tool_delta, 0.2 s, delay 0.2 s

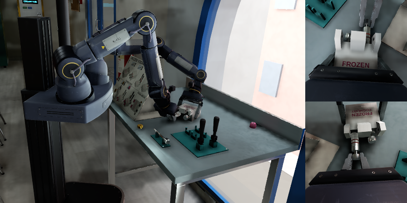R 120 537 1263, 37 78 50, 81 -1 -58, 23. L 208 541 1338, -32 83 -44, -81 0 59, 104. Base. Camera 563, 1 34 94, 100 -4 0

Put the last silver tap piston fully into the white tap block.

R523500518500500500477 L500500500500500500490 B500500500
